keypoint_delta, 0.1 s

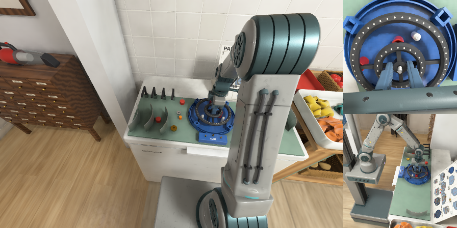R 217 583 493, 0 100 0, -12 0 -99, 26. Base. Camera 660, 0 78 62, 100 0 0

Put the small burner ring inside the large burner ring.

R500502500502500515497500485
